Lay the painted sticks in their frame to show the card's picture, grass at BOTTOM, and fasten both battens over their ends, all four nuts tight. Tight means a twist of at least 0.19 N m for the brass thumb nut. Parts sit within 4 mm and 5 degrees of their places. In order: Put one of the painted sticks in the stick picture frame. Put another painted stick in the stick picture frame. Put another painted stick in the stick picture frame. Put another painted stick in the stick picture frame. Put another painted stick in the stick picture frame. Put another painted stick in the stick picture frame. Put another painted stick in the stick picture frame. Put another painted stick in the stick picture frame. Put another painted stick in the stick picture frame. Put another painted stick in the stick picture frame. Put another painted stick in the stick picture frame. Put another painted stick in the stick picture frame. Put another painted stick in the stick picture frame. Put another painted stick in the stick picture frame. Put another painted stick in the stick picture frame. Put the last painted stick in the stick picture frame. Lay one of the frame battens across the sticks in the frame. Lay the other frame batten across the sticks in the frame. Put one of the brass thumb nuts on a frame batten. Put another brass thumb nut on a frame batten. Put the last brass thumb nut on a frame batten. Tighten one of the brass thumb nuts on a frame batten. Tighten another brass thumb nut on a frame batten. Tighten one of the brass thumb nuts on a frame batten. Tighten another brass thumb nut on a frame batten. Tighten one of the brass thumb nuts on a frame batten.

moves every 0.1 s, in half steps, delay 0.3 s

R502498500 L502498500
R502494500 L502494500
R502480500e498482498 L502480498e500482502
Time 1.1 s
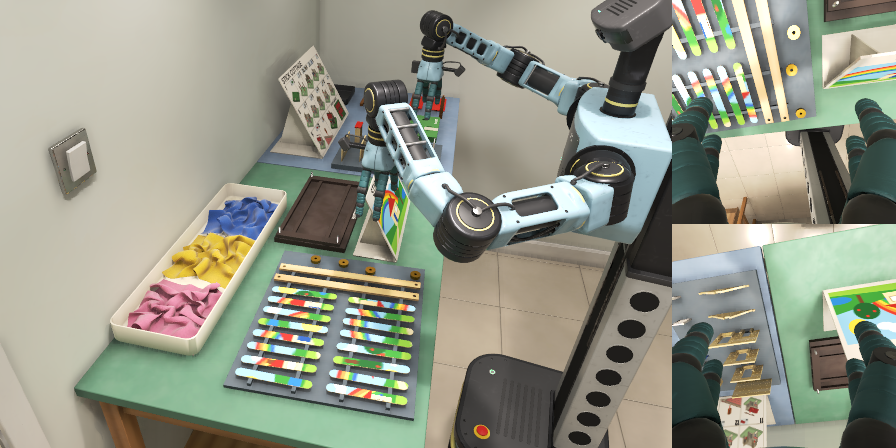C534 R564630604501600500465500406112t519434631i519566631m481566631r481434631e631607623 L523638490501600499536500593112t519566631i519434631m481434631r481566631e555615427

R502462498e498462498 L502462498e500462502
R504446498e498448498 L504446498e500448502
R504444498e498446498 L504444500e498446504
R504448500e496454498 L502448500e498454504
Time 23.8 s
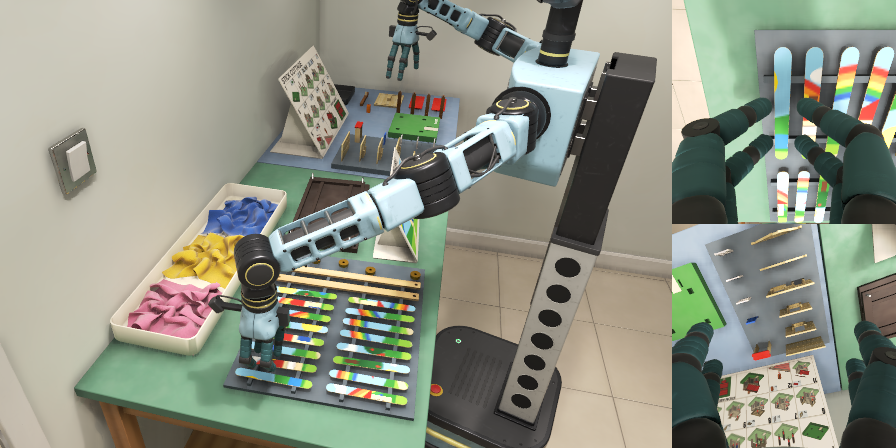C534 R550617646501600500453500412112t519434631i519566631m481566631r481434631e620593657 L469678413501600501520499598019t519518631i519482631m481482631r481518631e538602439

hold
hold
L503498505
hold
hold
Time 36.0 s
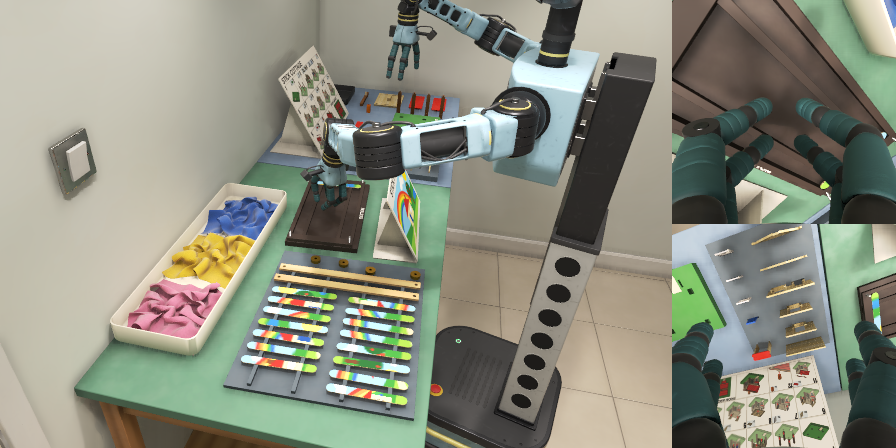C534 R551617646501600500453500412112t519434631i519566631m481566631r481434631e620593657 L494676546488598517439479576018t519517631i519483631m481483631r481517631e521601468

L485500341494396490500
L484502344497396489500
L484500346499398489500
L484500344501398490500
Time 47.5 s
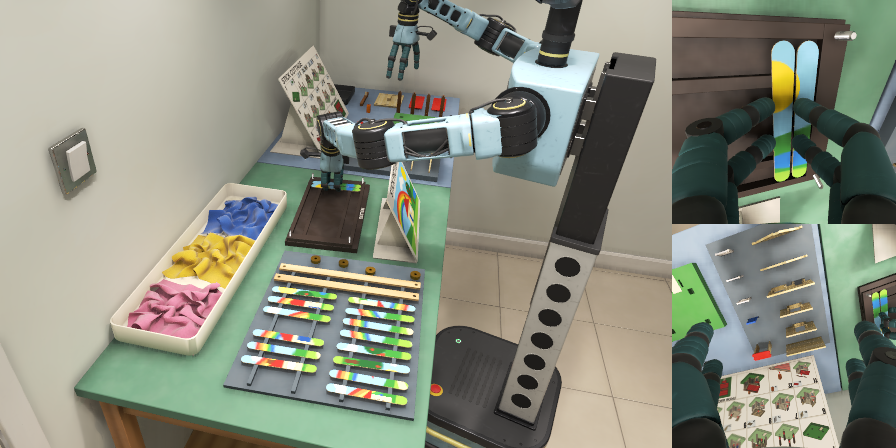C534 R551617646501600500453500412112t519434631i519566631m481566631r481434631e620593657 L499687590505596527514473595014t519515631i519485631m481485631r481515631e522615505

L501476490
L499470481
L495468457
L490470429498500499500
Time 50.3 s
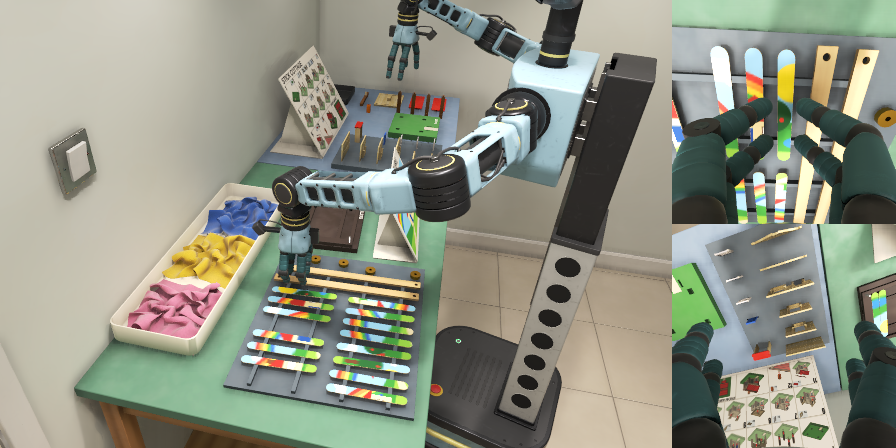C534 R550617646501600500453500412112t519434631i519566631m481566631r481434631e619594657 L480678473501600500515500599018t519517631i519483631m481483631r481517631e543600435

hold
L503498503
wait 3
L508518500500502500500
L513538499500504500500
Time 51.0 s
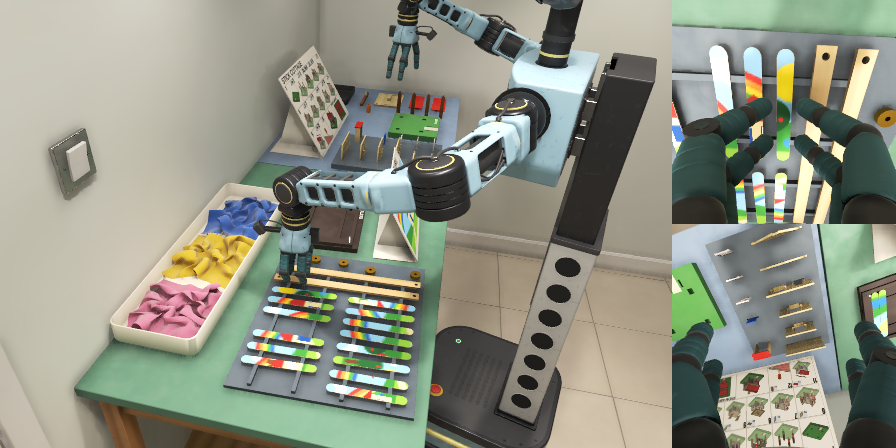C534 R550617646501600500453500412112t519434631i519566631m481566631r481434631e619594657 L480678473501600500515500599018t519517631i519483631m481483631r481517631e543600435

L513548499
L508544500
L504534499
L504524499
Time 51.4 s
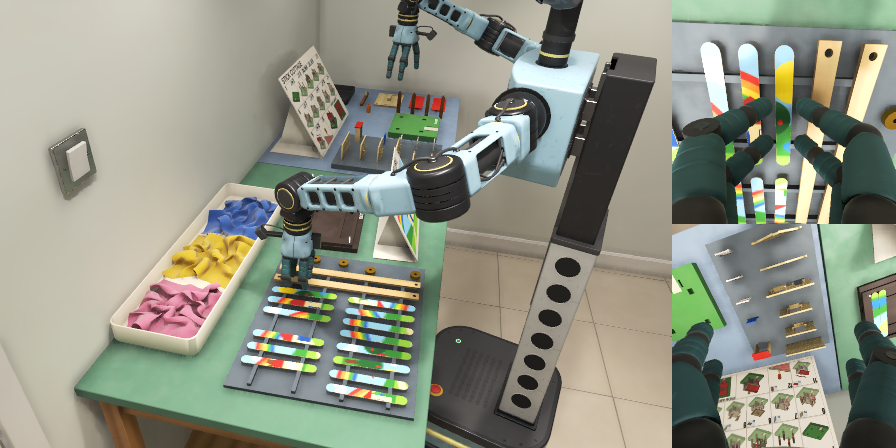C534 R550617646501600500453500412112t519434631i519566631m481566631r481434631e619594657 L481683473501600500516500599018t519517631i519483631m481483631r481517631e543601435

hold
L502504501
hold
Lt500495500i500505500m500505500r500494500
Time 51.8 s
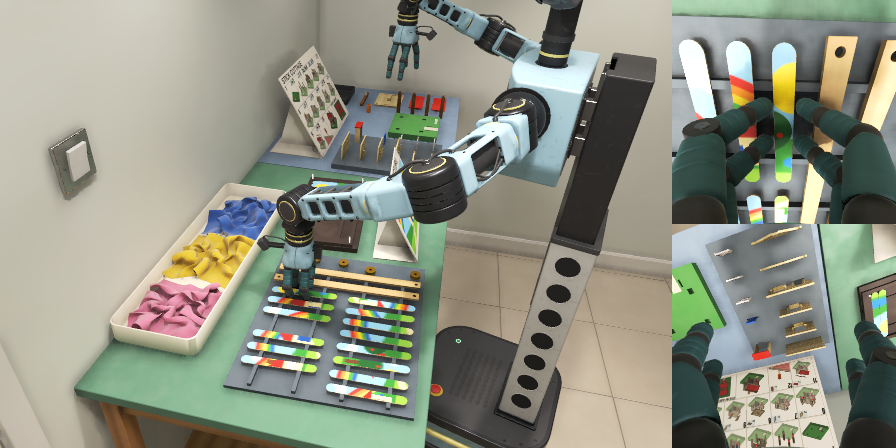C534 R550617646501600500453500412112t519434631i519566631m481566631r481434631e619594657 L481689473501600500517500599018t519517631i519483631m481483631r481517631e541602436

hold
Lt500495500i500505500m500505500
Lt500499499i500502499m500502499r500498499
Lt500495498i500509496m500509496r500491496
hold
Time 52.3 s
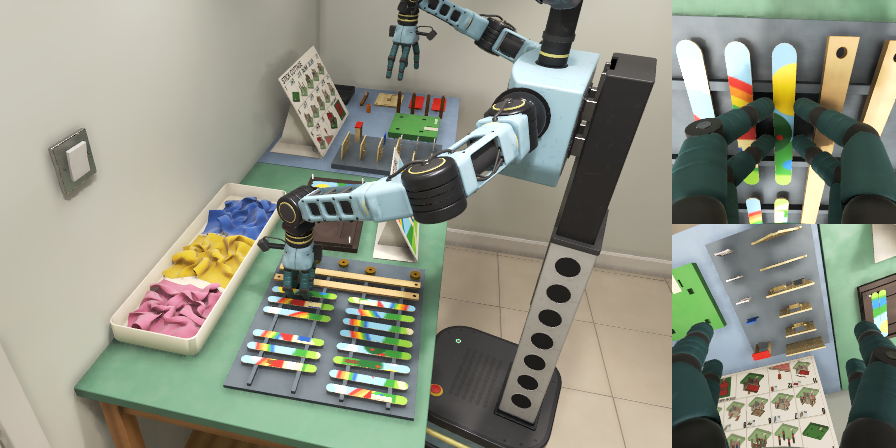C534 R550617646501600500453500412112t519434631i519566631m481566631r481434631e619594657 L481689473501600500517500599013t519514631i519485631m481485631r481514632e541602436

Lt500494499i500509497m500509497r500490497
L502494499t500496499i500506498m500506498r500493498
L502488501t500496499i500507498m500507498r500493498
L503478505t500496498i500508497m500508497r500492496
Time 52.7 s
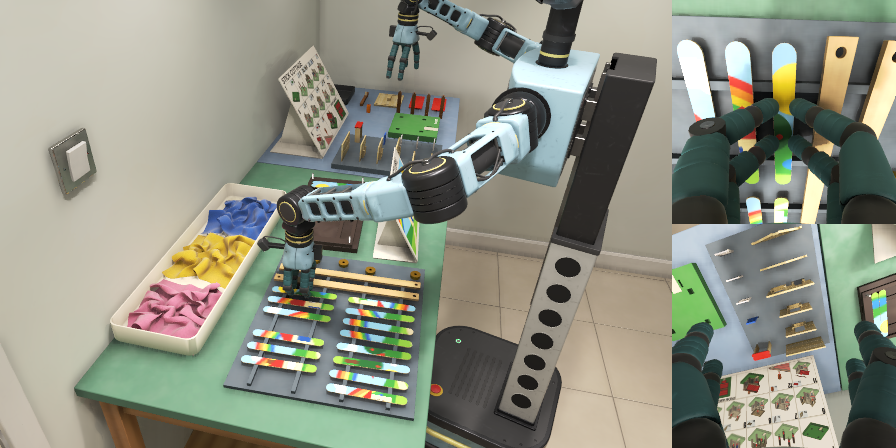C534 R551617646501600500453500412112t519434631i519566631m481566631r481434631e619593657 L481689473501600500517500599004t519511630i519490629m481490629r481510630e541602436

L505470512i500509496m500509496r500490495
L507464527t500494497i500510495m500510495r500489494
L507462543i500511495m500511495r500488494
L509466567t500493497i500513494m500513494r500487494
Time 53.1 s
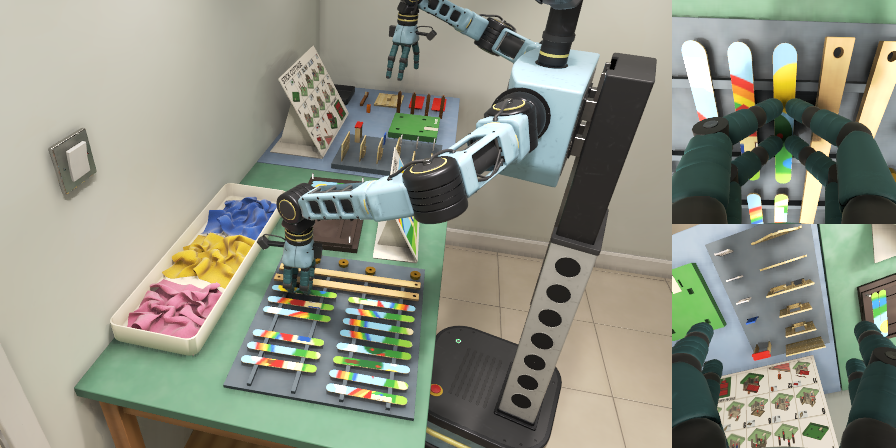C534 R550617646501600500453500412112t519434631i519566631m481566631r481434631e619594656 L481687473501600500517500599001t519509630i519491629m481491630r481509630e542602436

L511472588t500492496i500514493m500514493r500485493
L516478610t500491496i500515493m500515493r500484492e457500542
L518482623t500490495i500516492m500516492r500483491
L515486628
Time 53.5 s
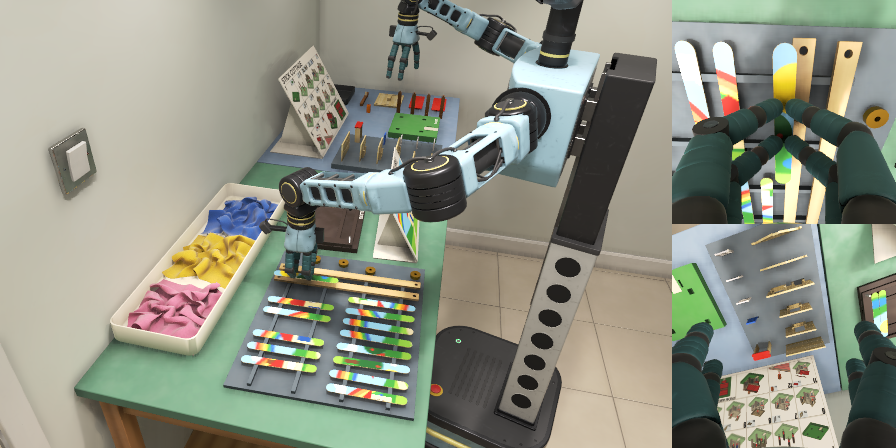C534 R551617646501600500453500412112t519434631i519566631m481566631r481434631e619593656 L482681480500600500517500599001t519509630i519491630m481491630r481509630e541601436

L513490628500498500500
L513490628
L515492628
L516496631e456508594
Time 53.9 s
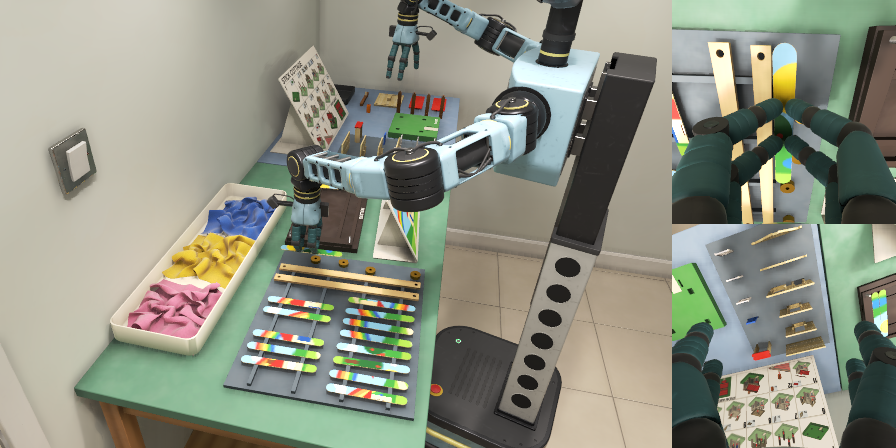C534 R550617646501600500453500412112t519434631i519566631m481566631r481434631e620593657 L484678502501600499517501599001t519509630i519491630m481491630r481508630e533602445

L516500633e459504605
L516500633e466506611
L514502632e475510615
L514502630502498501500e484514618
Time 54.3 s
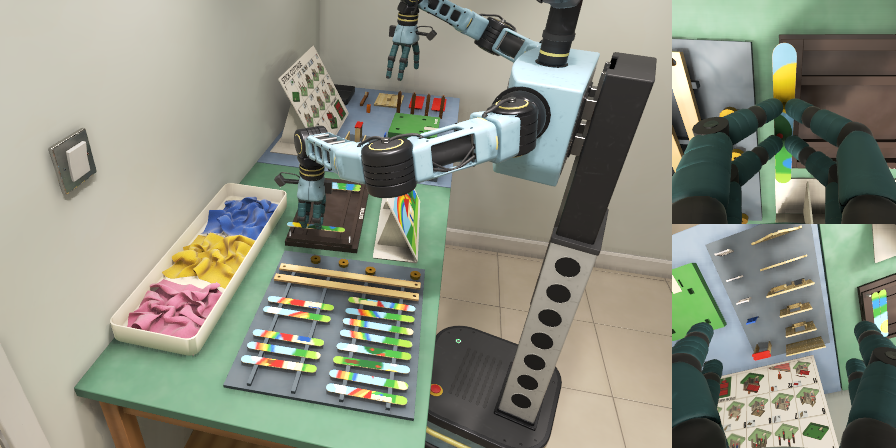C534 R550617646501600500453500412112t519434631i519566631m481566631r481434631e620593657 L486677525501600499516501599001t519509629i519491630m481491630r481508630e524604460

L515502628
L516500623
L516500614
L514502599
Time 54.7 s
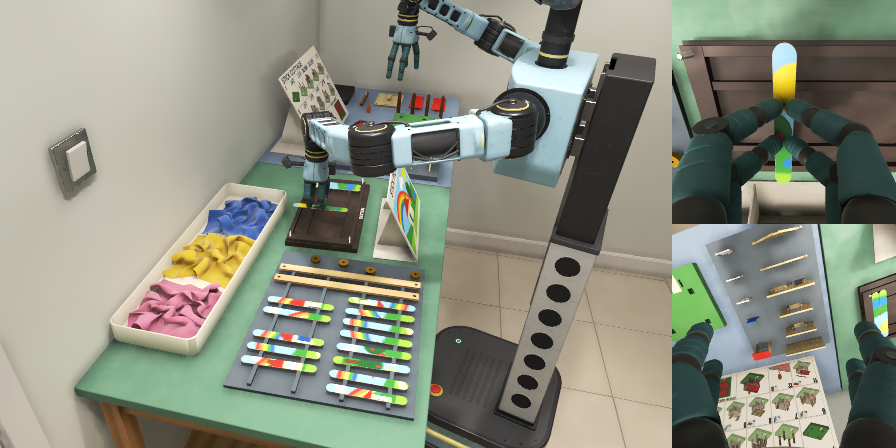C534 R551617646501600500453500412112t519434631i519566631m481566631r481434631e619594657 L488677550501600499515501599001t519509629i519491630m481491630r481508630e518605481

L512504584
L511504565
L510502548
L505500526
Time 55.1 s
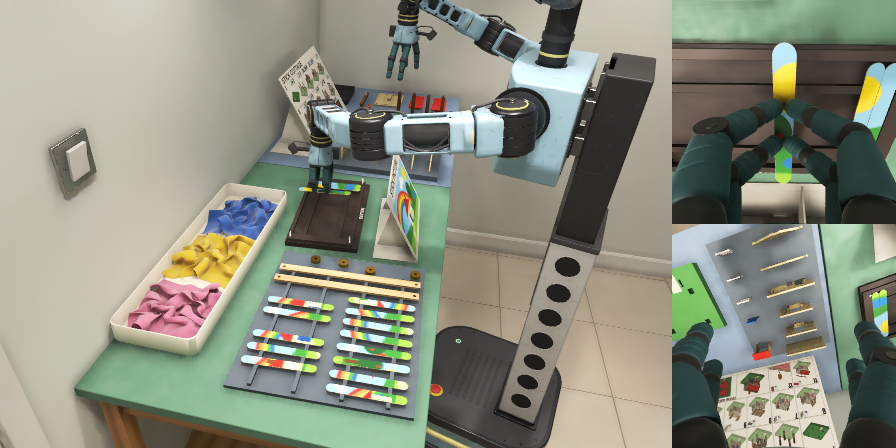C534 R551617646501600500453500412112t519434631i519566631m481566631r481434631e620594657 L491678571502600499515501599001t519509629i519491630m481491630r481508630e520607502

L503500511
hold
hold
L501498496
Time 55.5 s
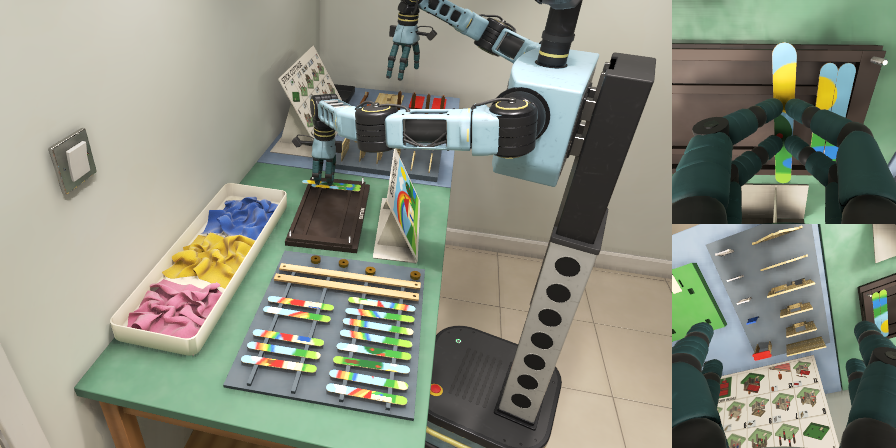C534 R551617646501600500453500412112t519434631i519566631m481566631r481434631e620594657 L492678582501600499515501599001t519509629i519491630m481491630r481508630e523608512

hold
hold
L499498496
L500498494
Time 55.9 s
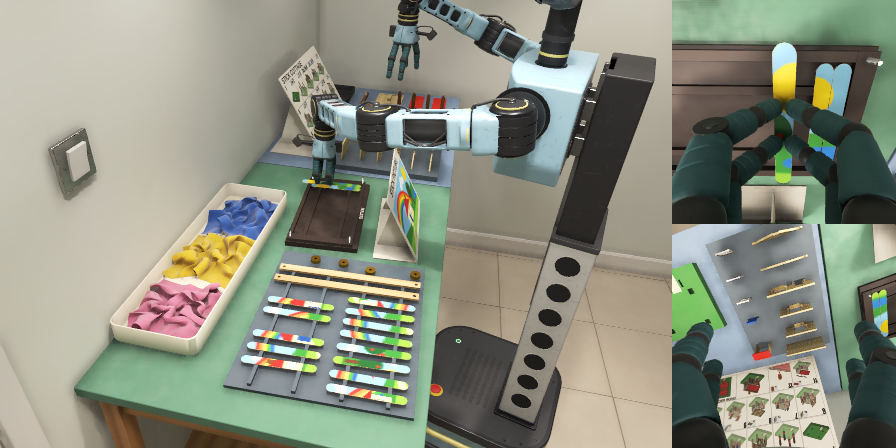C534 R551617646501600500453500412112t519434631i519566631m481566631r481434631e620594657 L492678582501600500515500599001t519509629i519491630m481491630r481508630e523608513

hold
hold
hold
L514506508508498510500
L524516519514498518500
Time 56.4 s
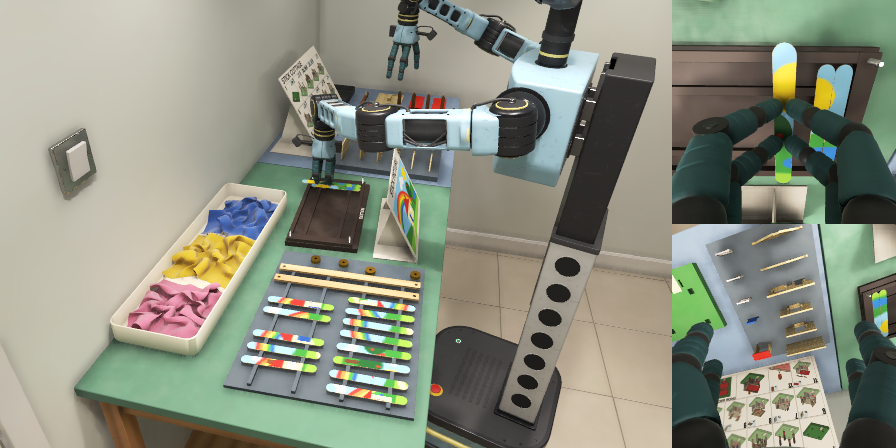C534 R551617646501600500453500412112t519434631i519566631m481566631r481434631e620594657 L492678582501600500515500599001t519509629i519491630m481491630r481508630e523608512

L528522518519498522500
L526524509518498517500
L520522501513498512500
L515518498
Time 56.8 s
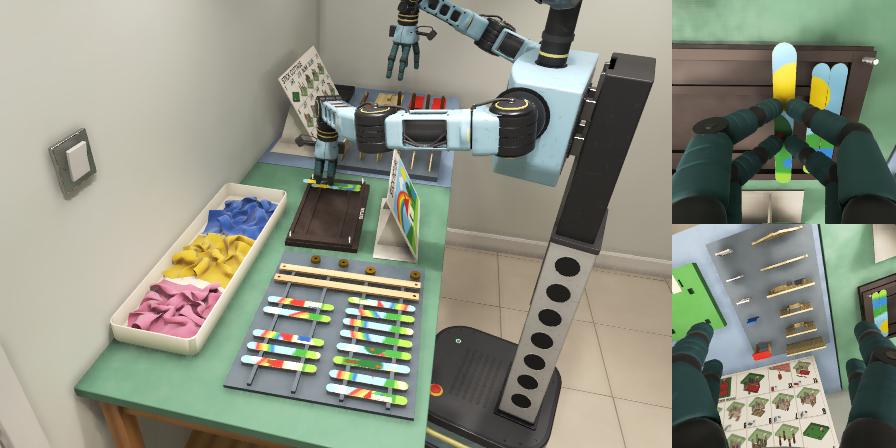C534 R551617646501600500453500412112t519434631i519566631m481566631r481434631e620594657 L493680583496600503514498599001t519508629i519491630m481491630r481508630e522609510

L513510497
L511504497
L512500495502502499500
L510500494505502497500
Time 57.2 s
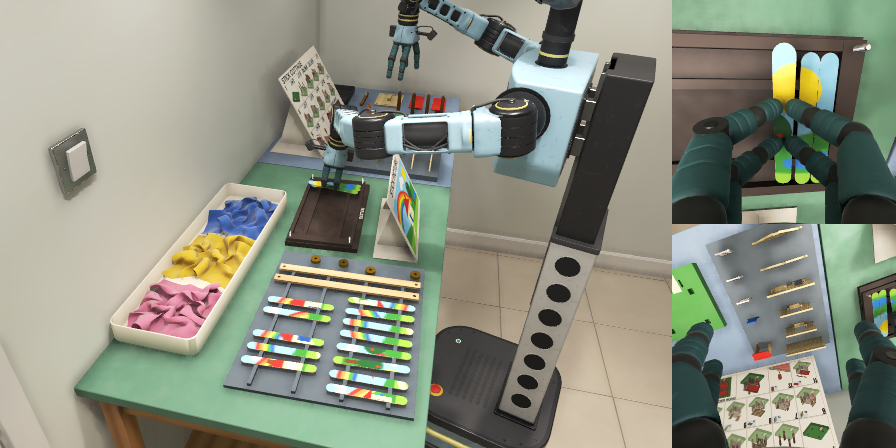C534 R551617646501600500453500412112t519434631i519566631m481566631r481434631e620594657 L497684585486598511514491599001t519508629i519491630m481491630r481508630e521610506

L508504494508502492500
L504506495511502489500
L502504494509500490500t500494497i500511494m500512494r500488494
Lt500501500i500502499m500502499r500499499
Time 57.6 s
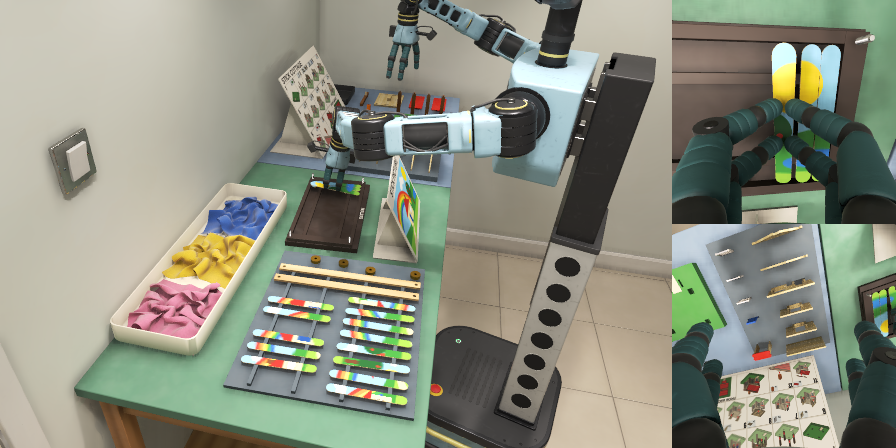C534 R551617646501600500453500412112t519434631i519566631m481566631r481434631e620594657 L499684585487598513514489598001t519508629i519491630m481491630r481508630e521610504

L502500499t500506501i500495501m500495501r500506501
Lt500507502i500493502m500493502r500507502
Lr500507502
L501500498502502499500i500496501m500496501r500504501
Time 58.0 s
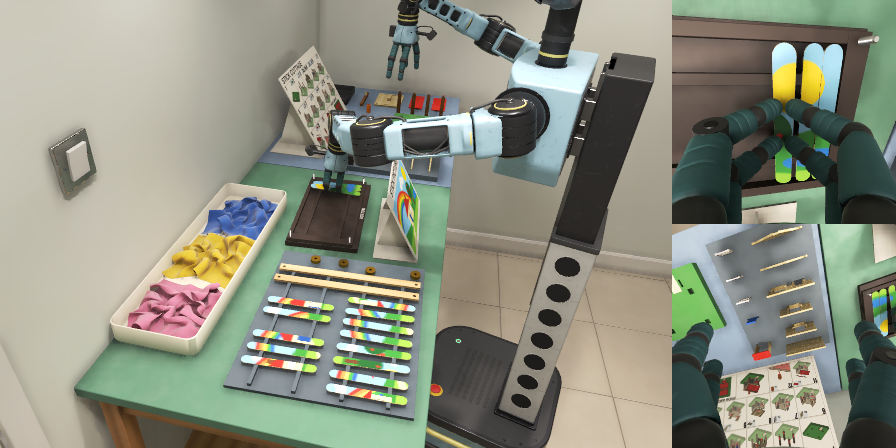C534 R551617646501600500453500412112t519434631i519566631m481566631r481434631e620594657 L499685584492598518514483598001t519509629i519491630m481491630r481509630e520612502

L499504496509504490500r500501500
L495508495515504481500
L494508498515504481500
L498506501510502486500
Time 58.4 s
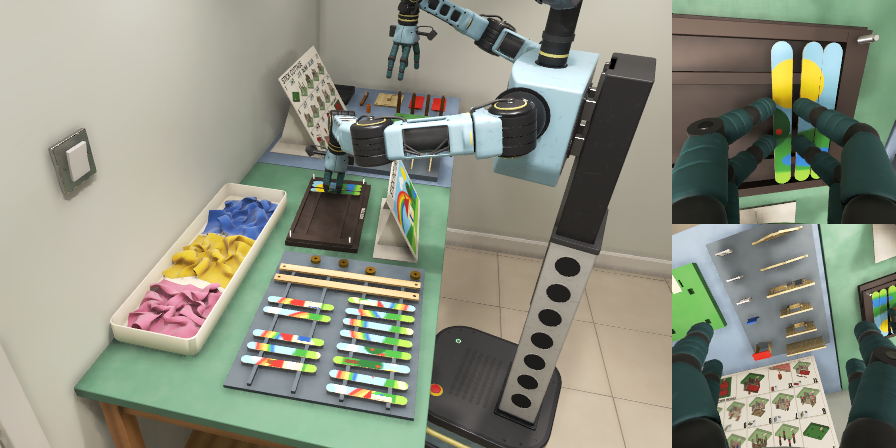C534 R551617646501600500453500412112t519434631i519566631m481566631r481434631e620594657 L499685585493598518514483598014t519515631i519485631m481485631r481515631e521612502

L502500507
L504498507
L504498507
L503498505
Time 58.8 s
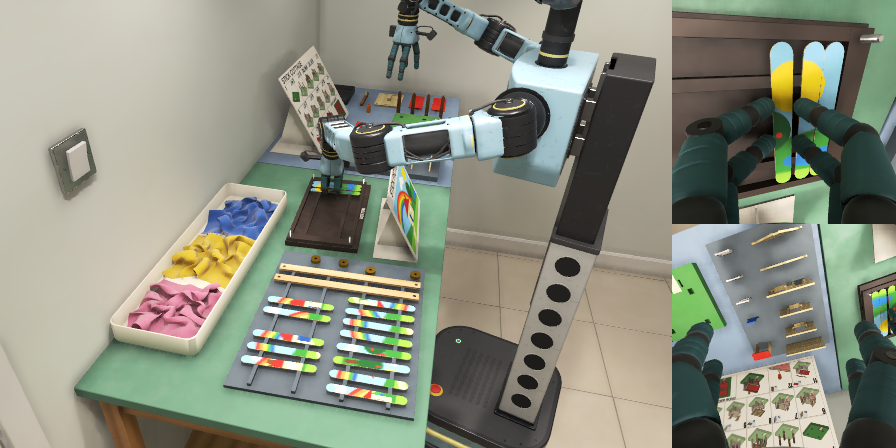C534 R551617646501600500453500412112t519434631i519566631m481566631r481434631e620594657 L498687584503597525514474596015t519516631i519485631m481485631r481515631e521615499

hold
hold
L501492498
L501484496
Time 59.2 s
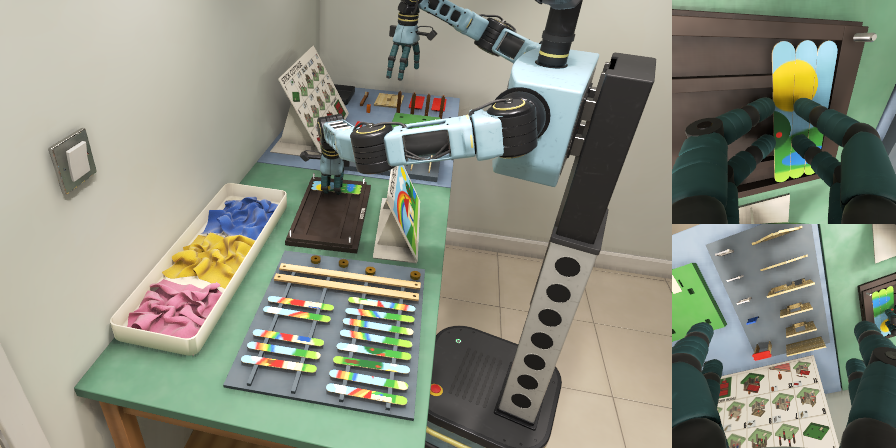C534 R551617646501600500453500412112t519434631i519566631m481566631r481434631e620594657 L499687586504596526514473595015t519516631i519485631m481485631r481515631e521615501

L501476490
L503474480
L505472458
L506474433500498500500
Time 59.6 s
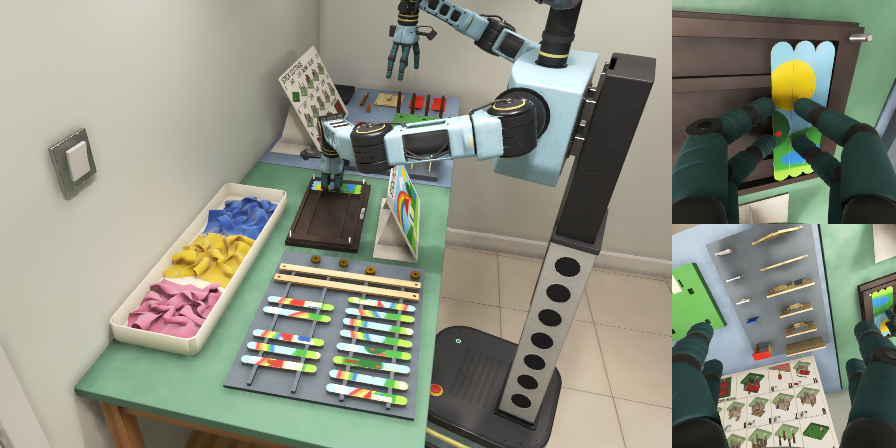C534 R551617646501600500453500412112t519434631i519566631m481566631r481434631e620594657 L499686586504596527514473595015t519516631i519485631m481485631r481515631e521615500

L507480400500486500500
L509488376498472499500
L509494359494452498500
L511496354493434496500t500502500i500498500m500498500r500503500
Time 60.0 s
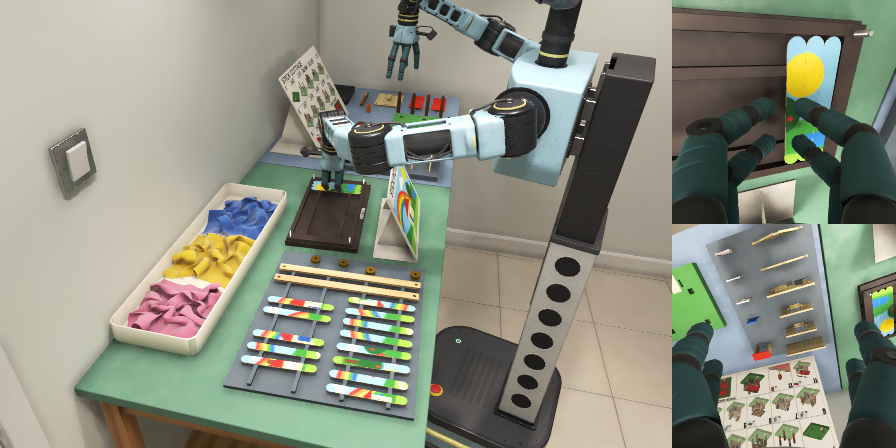C534 R551617646501600500453500412112t519434631i519566631m481566631r481434631e620594657 L499681580503596527513473595015t519516631i519485631m481485631r481515631e519612493

L512494350493422496500
L512492350493416496500i500498500m500498500
L511492352491412494500r500501500
L511496352491412494500
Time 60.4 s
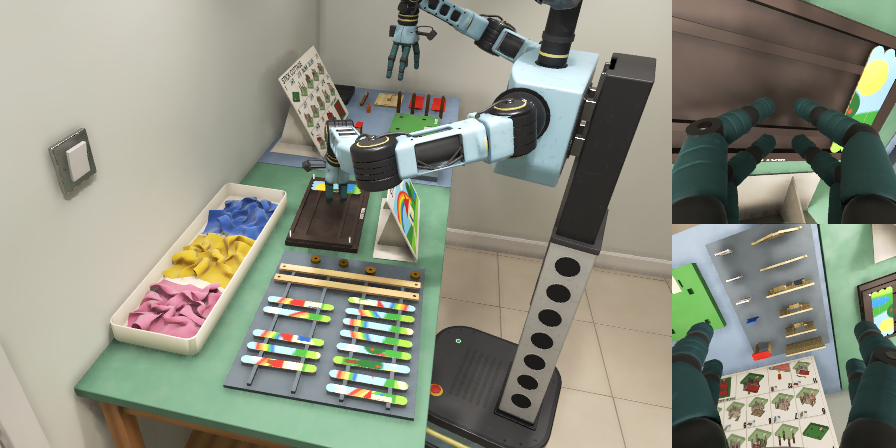C534 R551617646501600500453500412112t519434631i519566631m481566631r481434631e620594657 L500679556496597525488474596015t519516631i519485631m481485631r481515631e521609470

L513496352491410494500
L515496355494410492500
L517496355494410492500
L517498355494412490500
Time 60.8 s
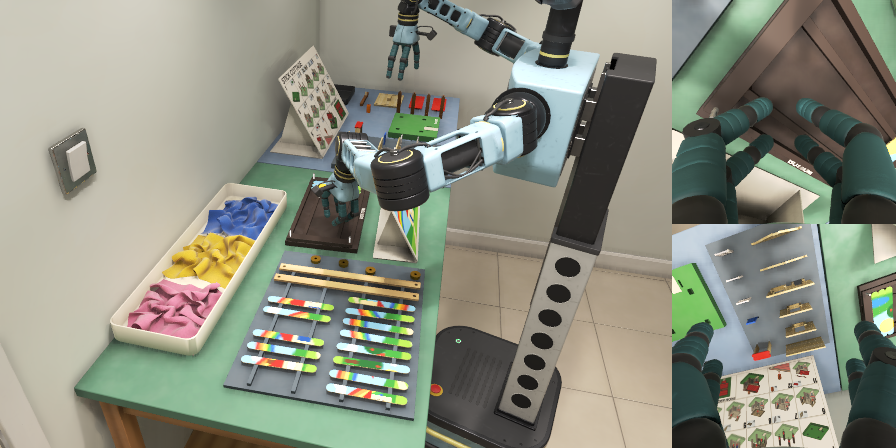C534 R551617646501600500453500412112t519434631i519566631m481566631r481434631e619594657 L502678529487598517440479577019t519517631i519483631m481483631r481518631e530606449

L517498353496412491500
L520498350496412491500
L522496351498410491500
L524494353499410489500e592472459
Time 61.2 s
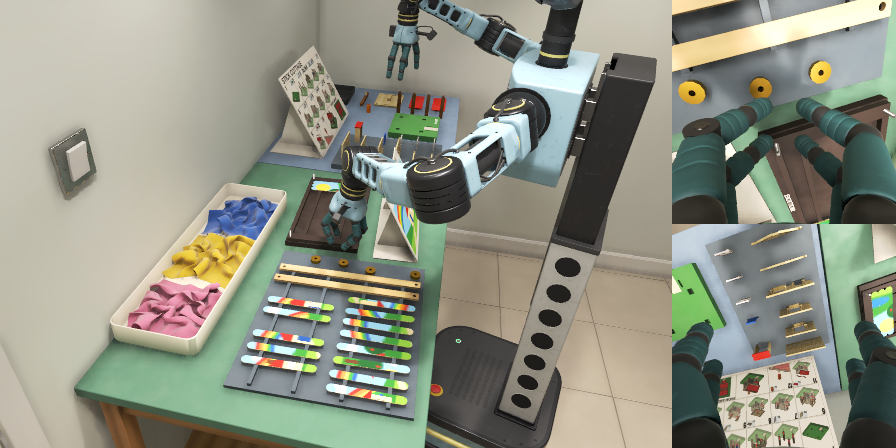C534 R551617646501600500453500412112t519434631i519566631m481566631r481434631e619594656 L505677503485599507407483533019t519518631i519483631m481483631r481518631e545601433

L525494354501410490500e594476466
L529496355502412492500e594478474
L533498356502412492500e593480480
L538498359504412493500
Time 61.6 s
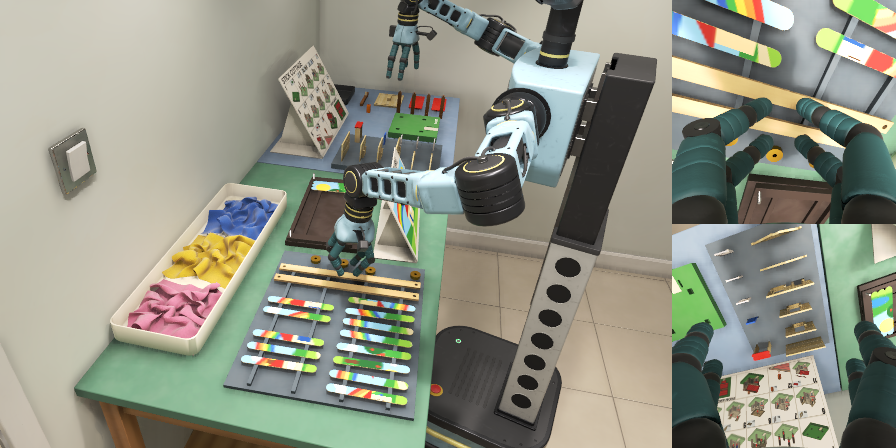C534 R550617646501600500453500412112t519434631i519566631m481566631r481434631e619594656 L508677479488599500402488486019t519518631i519483631m481483631r481518631e562594424

L540500362504410493500
L541502364505412495500
L541504379505422497500
L538506398503436497500e543498501
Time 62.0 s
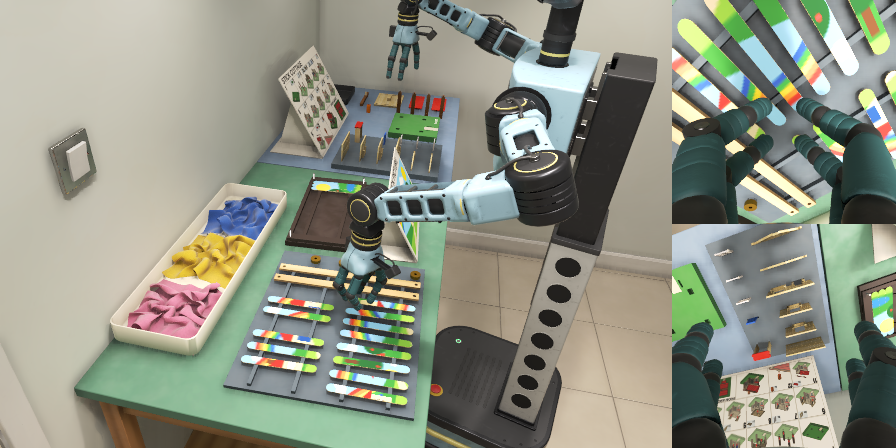C534 R551617646501600500453500412112t519434631i519566631m481566631r481434631e619593657 L514676453494600497424494436019t519518631i519483631m481483631r481518631e579591420

L528504427502454499500
L520504449501470498500
L512502472500484500500
hold
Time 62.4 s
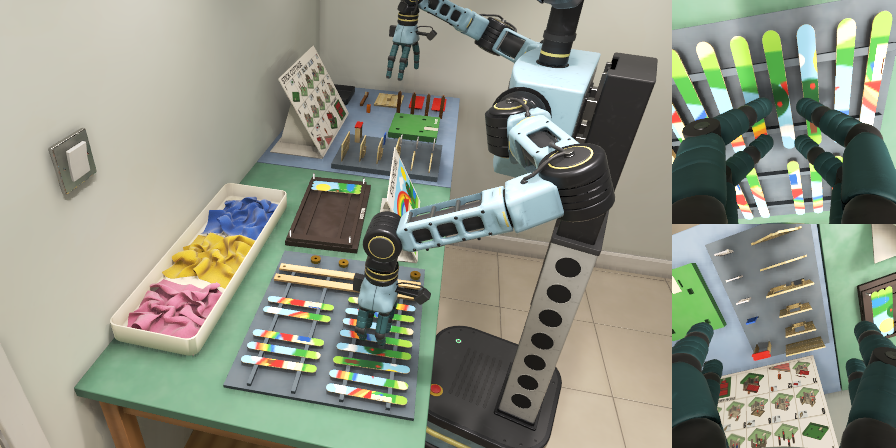C534 R550617646501600500453500412112t519434631i519566631m481566631r481434631e619593656 L521677429498600500467499406019t519518631i519483631m481483631r481518631e590588420

hold
hold
hold
hold
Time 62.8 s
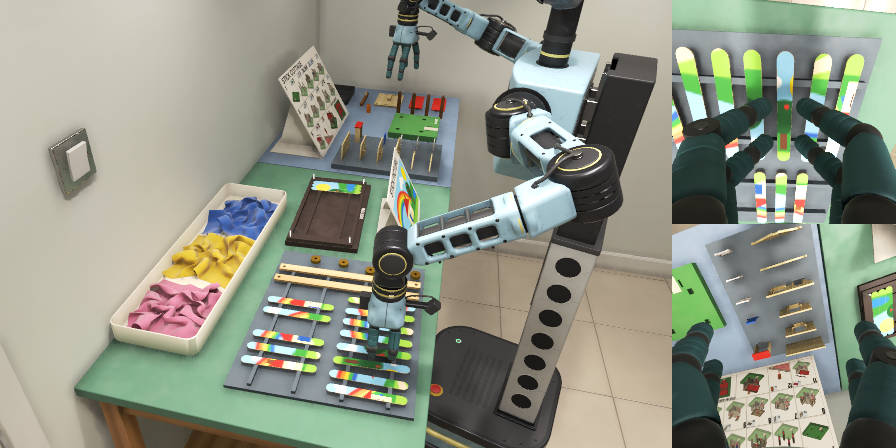C534 R550617646501600500453500412112t519434631i519566631m481566631r481434631e619593656 L524678421499600501485500401019t519518631i519483631m481483631r481518631e593589420

L503498503
L503498505
hold
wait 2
L494520500
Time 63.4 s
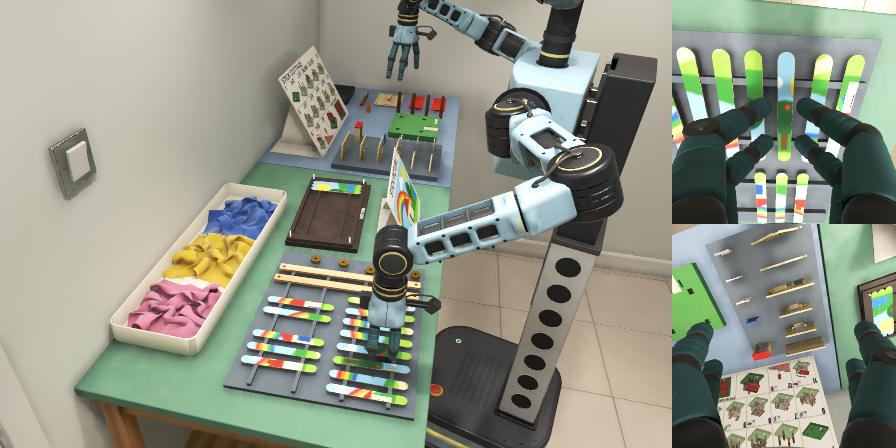C534 R550617646501600500453500412112t519434631i519566631m481566631r481434631e619593656 L524678421499600500485500401019t519518631i519483631m481483631r481518631e593589420

L487542501500502500500
L487552501
L492548500
L498536499e480516499
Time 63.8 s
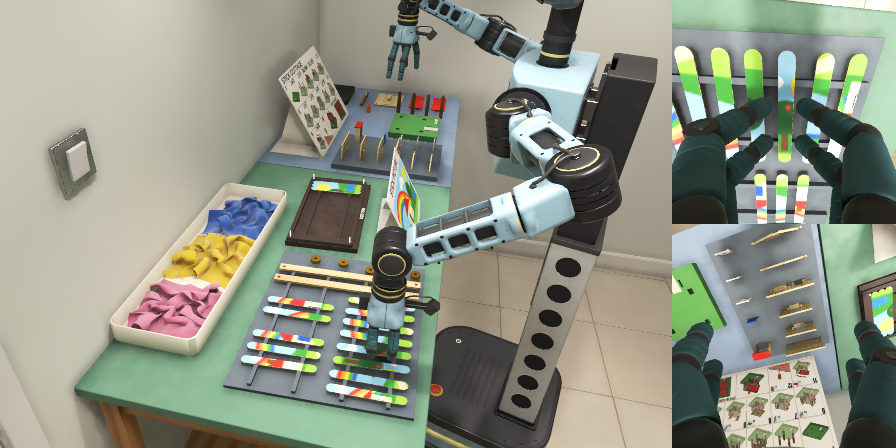C534 R551617646501600500453500412112t519434631i519566631m481566631r481434631e619593656 L524680421499600500484500401019t519518631i519483631m481483631r481518631e592589420

L502524501
L504512501
Lt500494500i500505500m500506500r500495500
hold
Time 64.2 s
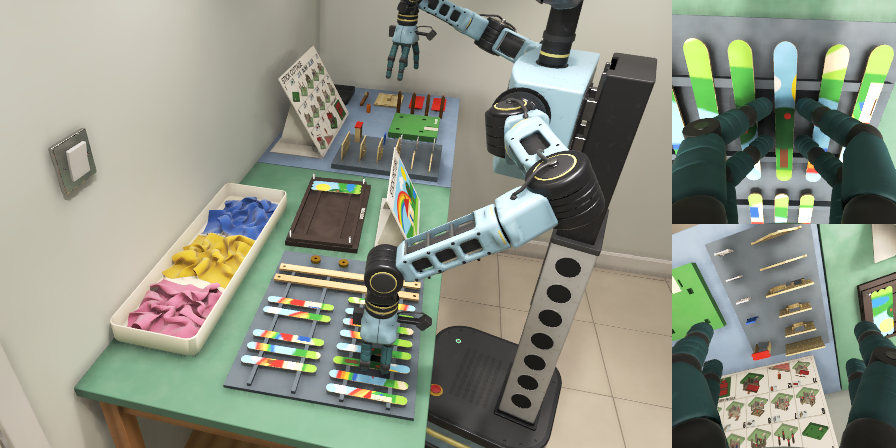C534 R550617646501600500453500412112t519434631i519566631m481566631r481434631e619593656 L522689421500600501484500401019t519518631i519483631m481483631r481518631e586591419

Li500505500r500495500
Lt500495498i500507497m500507497r500493497
Lt500486493i500521490m500521490r500479490
Lt500480489i500530483m500530483r500470483
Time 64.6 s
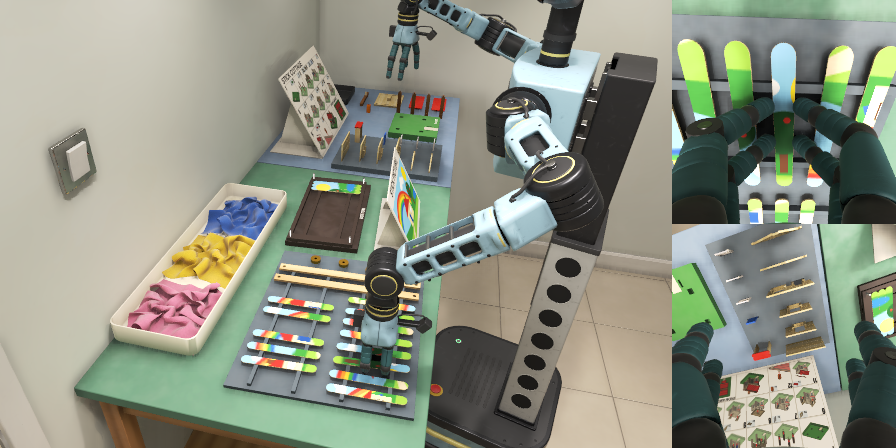C534 R550617646501600500453500412112t519434631i519566631m481566631r481434631e619593656 L522690421499600500484500401014t519515632i519485632m481485632r481515632e585592419

Lt500486493i500521489m500522488r500479489
Lt500489495i500518491m500518490r500482491
Lt500488494i500519490m500519489r500481490
L502496499t500487494i500520489m500520488r500480489
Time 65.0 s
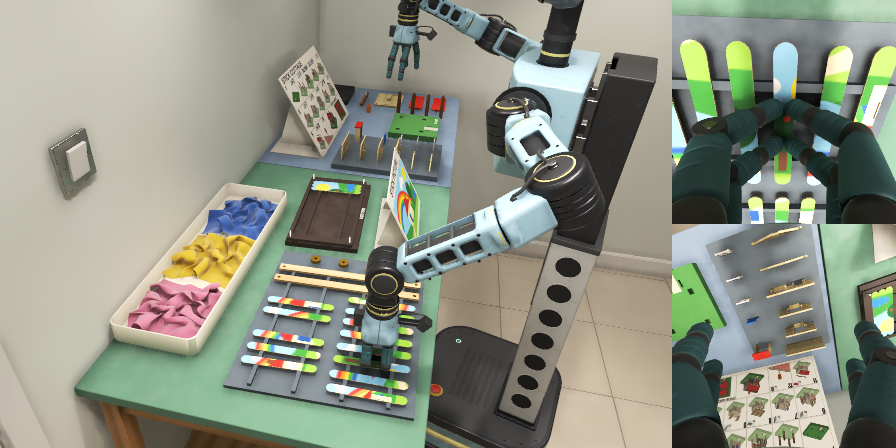C534 R551617646501600500453500412112t519434631i519566631m481566631r481434631e619593656 L522689421499600500484500401001t519509629i519491629m481492629r481508629e586592419

L502490501i500521488m500521487r500479488
L501480504t500486493i500523487m500522487r500478487
L501472511t500485492i500524486m500523486r500477486
L499466527
L494464544500502500500
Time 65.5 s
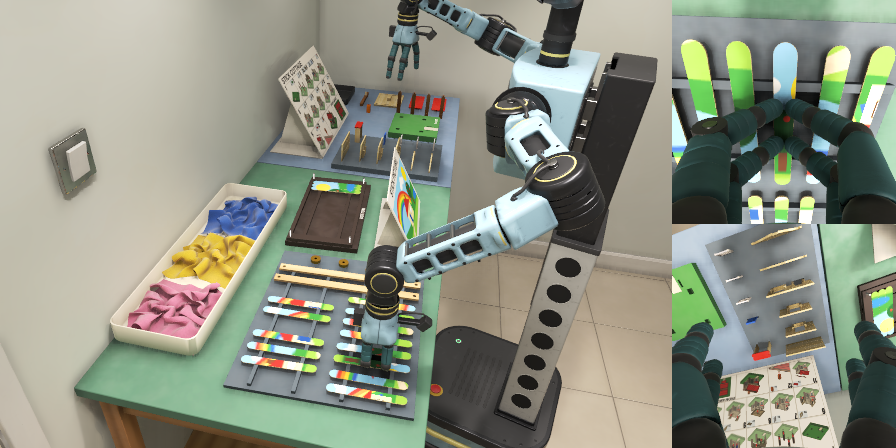C534 R550617646501600500453500412112t519434631i519566631m481566631r481434631e619593656 L522688421499600500484500401001t519509629i519491629m481492629r481508629e586592419

L488466567500510500500
L483470585500522500500r500477487e484502500
L481478607500540500500i500523487e469508500
L479486623502556501500m500522487e452514501
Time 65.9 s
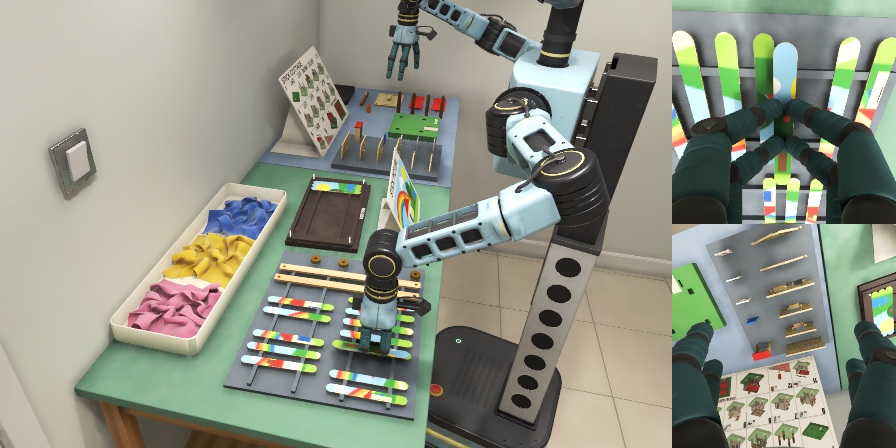C534 R551617646501600500453500412112t519434631i519566631m481566631r481434631e619593656 L521682427499600500483500401001t519509629i519491629m481493629r481508629e587590419

L479490629502568501500m500521487r500478487
L481490632500576500500
L481492630500580500500
L481494630501582498500t500486493m500520488r500478488
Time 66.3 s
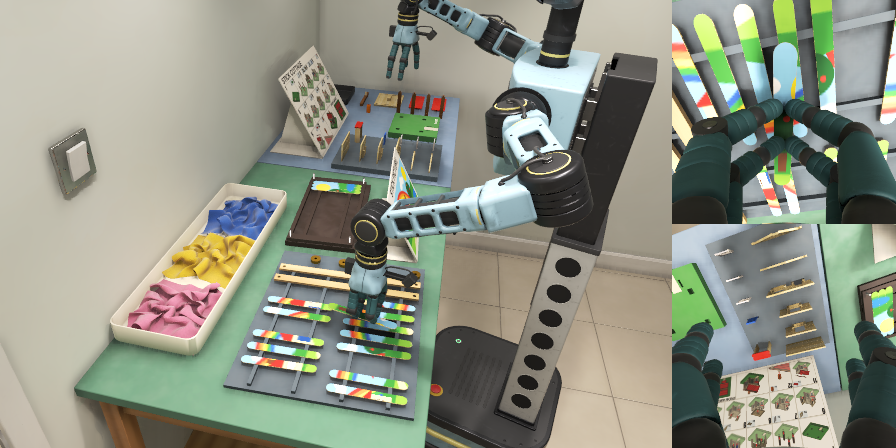C534 R550617646501600500453500412112t519434631i519566631m481566631r481434631e619593656 L517679446499600500457500410001t518509629i519491629m481494629r481508629e582591419

L479496629502582499500
L481496630502582501500
L481498630502582501500i500522488r500479488
L481500632502582501500
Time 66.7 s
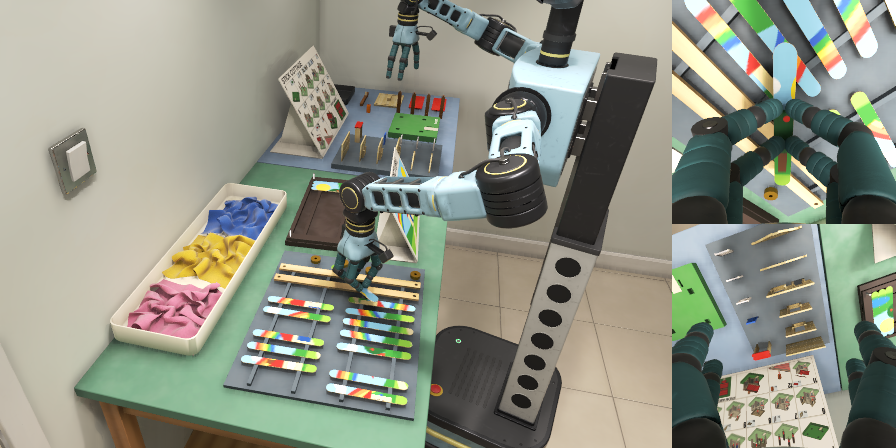C534 R550617646501600500453500412112t519434631i519566631m481566631r481434631e619593656 L513678470500600500419500442001t518509629i519491629m481494629r481508629e567594422

L481500632502582501500
L479498631502582501500
L481498632501580502500e411520592
L481500630501580502500
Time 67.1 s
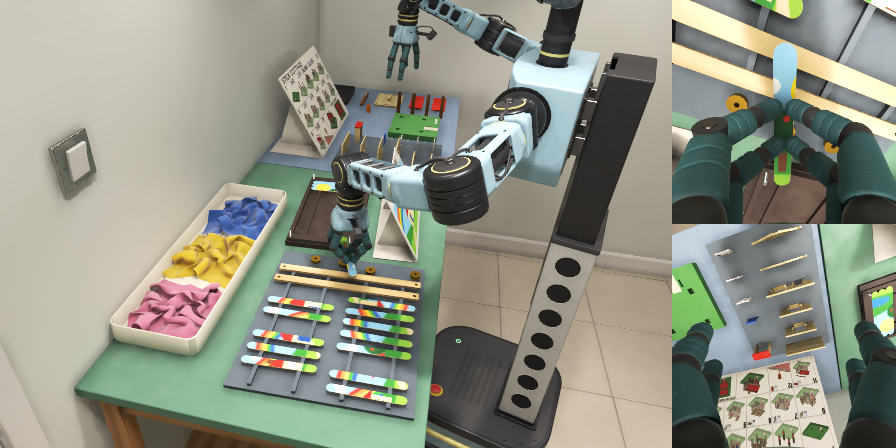C534 R550617646501600500453500412112t519434631i519566631m481566631r481434631e619593656 L509678491501600500401501484001t518509629i519491629m481494629r481508629e548599430

L480500627501582502500
L480500627502582501500t500487494i500521489m500519489
L477498629502582501500r500480489
L477498630502580501500
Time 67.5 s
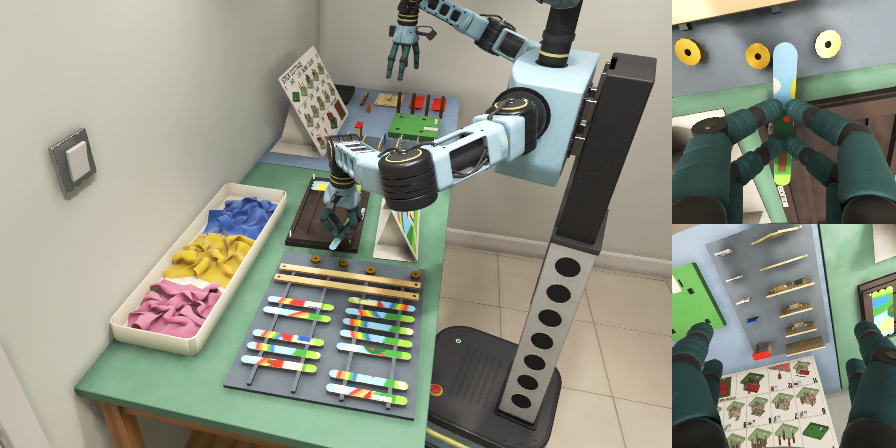C534 R550617646501600500453500412112t519434631i519566631m481566631r481434631e619593657 L504678518501600500409501541001t518509629i519491629m481494629r481508629e532603446

L477500631501580502500
L479500629501580502500
L481500623501582502500t500488494i500520490m500517490r500481490
L482500613503580503500
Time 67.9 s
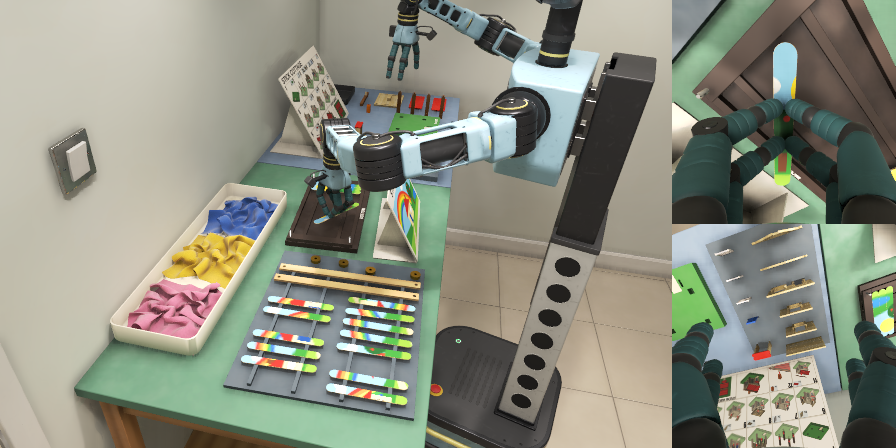C534 R550617646501600500453500412112t519434631i519566631m481566631r481434631e620593657 L499678542502600499441502581001t518509629i519491629m481494629r481508629e521606467

L483500599504570501500
L486498583504558501500
L486500565501542502500i500519490m500516491r500482490
L489500547501526502500
